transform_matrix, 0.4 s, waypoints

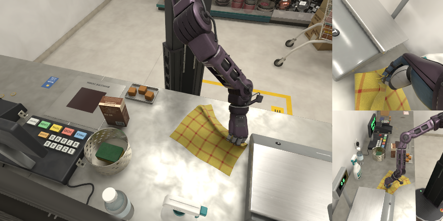R 564 -181 72, 0 0 -100, 88 -47 0, 0, tips 13 36 103, 17 47 105, 3 45 104, -10 41 102, -23 43 92. Camera 778 -568 717, -56 26 -78, 46 89 -3
matrix: 0.470 0.882 -0.002 0.564 0.882 -0.470 0.004 -0.181 0.003 -0.004 -1.000 0.072; gripper: 0.000; thumb: 0.013 0.036 0.103; index: 0.017 0.047 0.105; middle: 0.003 0.045 0.104; ring: -0.010 0.041 0.102; little: -0.023 0.043 0.092

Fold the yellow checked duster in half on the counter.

matrix: 0.378 0.926 0.001 0.577 0.926 -0.378 0.002 -0.191 0.002 0.000 -1.000 0.027; thumb: 0.013 0.041 0.101; index: 0.018 0.042 0.103; middle: 0.004 0.044 0.104
